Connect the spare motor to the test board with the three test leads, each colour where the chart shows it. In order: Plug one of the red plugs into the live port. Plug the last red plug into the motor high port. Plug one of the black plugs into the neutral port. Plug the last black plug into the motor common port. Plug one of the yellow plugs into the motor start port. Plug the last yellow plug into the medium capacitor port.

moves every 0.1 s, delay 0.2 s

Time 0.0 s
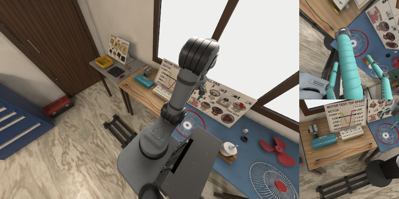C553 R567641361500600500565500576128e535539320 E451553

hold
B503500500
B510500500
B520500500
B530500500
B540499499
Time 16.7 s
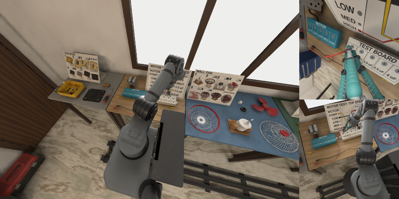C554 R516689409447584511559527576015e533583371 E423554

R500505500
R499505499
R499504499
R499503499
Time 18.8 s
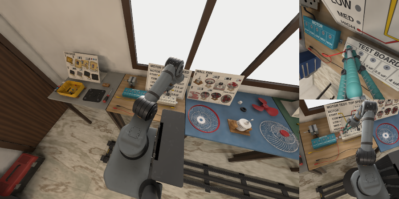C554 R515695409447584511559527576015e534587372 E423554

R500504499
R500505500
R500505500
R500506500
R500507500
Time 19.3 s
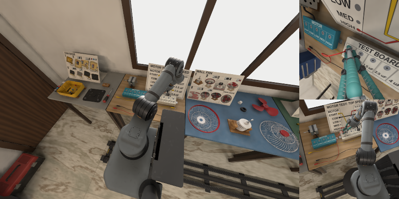C554 R515696409446584512558527576015e534588372 E423554

R500507500
R499507501
hold
hold
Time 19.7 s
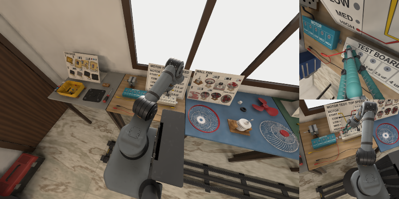C554 R515697409446583512559527576015e534589372 E423554

R499504501499500497500
R499504501499500495500
R499504501499500495500
R499504501499500495500
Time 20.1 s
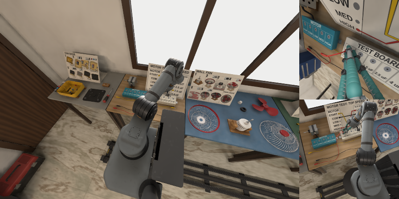C554 R515697410447584511559527576015e534588373 E423554

R499504501499500495500
R499504501499500495500
R499504500499500496500
hold
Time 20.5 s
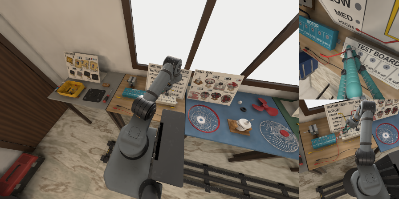C554 R515697410453587511561524576015e530585373 E423554

hold
R499505500
R499506500
R499507500
hold
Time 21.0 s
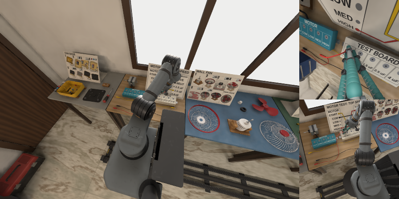C554 R515697410455589510562522576014e529584374 E423554

R499508501
hold
hold
R500506500
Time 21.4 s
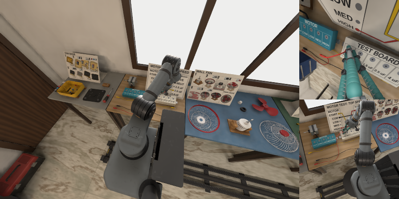C554 R515697410455588510561523576014e529585374 E423554

R500504500
R500503500
R500501500
R500500500
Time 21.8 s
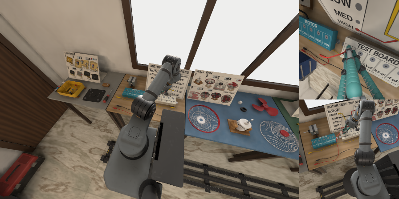C554 R515697409455589510561523576014e529584373 E423554

R500498500
hold
hold
R501498499500500500515
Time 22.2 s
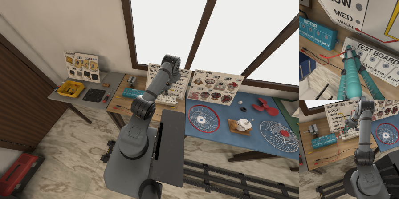C554 R515697409456589510562522576014e529584373 E423554

R501498499500500500507
hold
hold
R500499500500500501504
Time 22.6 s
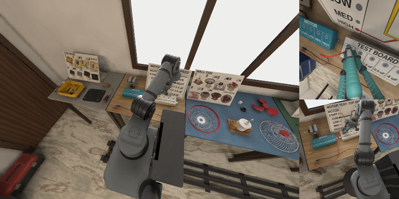C554 R515696409456589510562522576022e528583373 E423554

R501496500
R504491500500500500511
R505485500
R507480500
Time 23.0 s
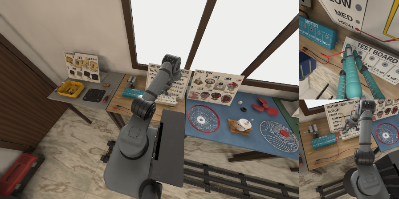C554 R516695409455589510562522576027e529583372 E423554

R510476498
R509480497
R504491498
hold
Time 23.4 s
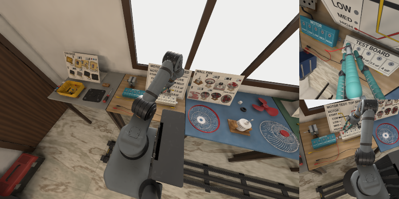C554 R520685408456589510562522575033e529576369 E423554

R500501501
hold
R498495498499501501500
R494487495498502502500
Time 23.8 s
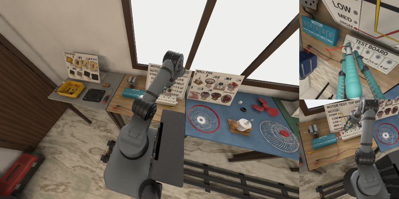C554 R520685408456589510562522575033e530576368 E423554

R488477491496505504500
R481469488494507506500
R478468486494508507500
R477473484493509507500
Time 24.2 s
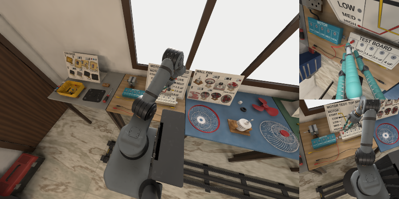C554 R515675405451587508565530570033e527569365 E423554

R476481484493509507500
R475490486493508507500
R472497486494507507500
R470499486494507507500
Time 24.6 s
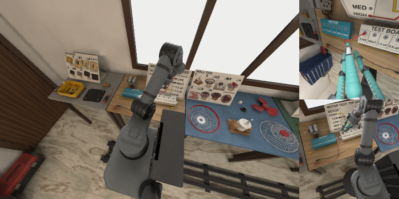C554 R505667398444583507570542557033e523562361 E423554

R468500486494507506500
R466502486494507506500
R465503487494507506500
R464503487494507506500
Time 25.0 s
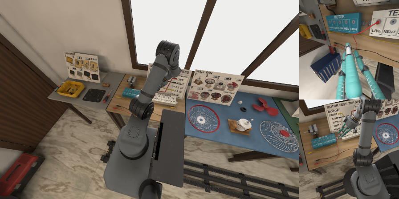C554 R491667392438578507572553545033e518560361 E423554

R463503486495507506500
R462503486495507506500
R461503488494507506500
R462503489494507506500
